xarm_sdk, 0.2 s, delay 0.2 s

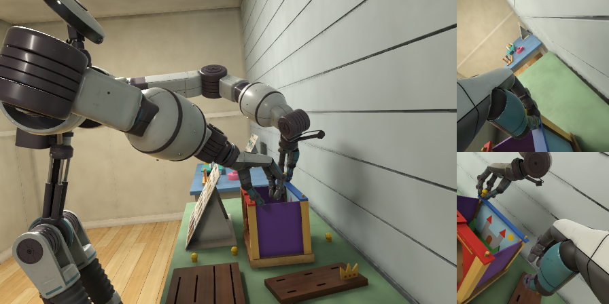R 610 -217 1004, 28 12 -95, 87 39 30, 27, tips 22 34 153, 30 81 155, 6 81 154. L 743 130 988, -11 13 -99, 2 -99 -13, 0, tips 21 -48 151, 29 -60 152, 5 -74 156. Base. Camera 474 -1225 1252, 4 99 -11, 100 -5 -9
right.set_servo_cartesian([610.4, -216.8, 1004.4, 162.3, 0.1, 113.9])
right.set_gripper_position(190)
right.move_thumb(21.6, 34.3, 153.3)
right.move_index(30.1, 81.3, 154.6)
right.move_middle(5.7, 81.3, 154.2)
left.set_servo_cartesian([743.5, 130.3, 987.8, -172.6, 6.0, 1.8])
left.set_gripper_position(0)
left.move_thumb(21.2, -48.1, 151.3)
left.move_index(29.5, -60.5, 152.2)
left.move_middle(5.4, -74.3, 155.9)
base.move(0.0, 0.0, 0.0)

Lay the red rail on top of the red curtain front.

right.set_servo_cartesian([611.5, -216.6, 1004.3, 162.3, 0.1, 113.9])
right.move_thumb(21.6, 33.6, 153.3)
right.move_index(29.5, 81.7, 154.0)
left.set_servo_cartesian([742.9, 130.8, 977.6, -172.4, 6.3, 1.8])
left.move_thumb(24.0, -64.5, 145.2)
left.move_index(29.5, -52.7, 148.3)
left.move_middle(6.4, -59.6, 151.0)
base.move(0.1, 0.0, 0.0)
